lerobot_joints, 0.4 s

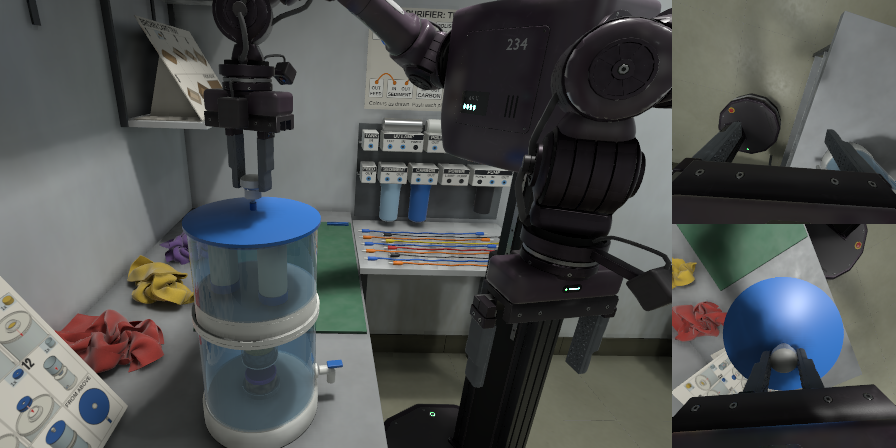R joints 122 7 -122 75 -72 37 117, 557 -45 1177, 0 0 -100, -61 79 0, 32. L joints 124 66 -135 123 -72 4 -147, 383 300 1045, 0 0 -100, 94 -33 0, 110. Torso joints 855. Base. Camera 726 469 1322, -48 -80 -36, -86 50 3
{"right_j1.pos": 121.7, "right_j2.pos": 7.0, "right_j3.pos": -121.9, "right_j4.pos": 74.6, "right_j5.pos": -71.6, "right_j6.pos": 37.2, "right_j7.pos": 117.4, "right_grip.pos": 29, "left_j1.pos": 124.3, "left_j2.pos": 66.4, "left_j3.pos": -135.3, "left_j4.pos": 123.2, "left_j5.pos": -71.7, "left_j6.pos": 3.9, "left_j7.pos": -147.3, "left_grip.pos": 100, "t1.pos": 854.6, "forward.pos": 0.0, "left.pos": 0.0, "turn_left.pos": 0.0}

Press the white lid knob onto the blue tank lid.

{"right_j1.pos": 120.8, "right_j2.pos": 7.4, "right_j3.pos": -121.8, "right_j4.pos": 75.3, "right_j5.pos": -71.0, "right_j6.pos": 36.0, "right_j7.pos": 117.9, "right_grip.pos": 20, "left_j1.pos": 124.3, "left_j2.pos": 66.4, "left_j3.pos": -135.3, "left_j4.pos": 123.2, "left_j5.pos": -71.7, "left_j6.pos": 3.9, "left_j7.pos": -147.3, "left_grip.pos": 100, "t1.pos": 854.6, "forward.pos": 0.1, "left.pos": 0.0, "turn_left.pos": 0.0}
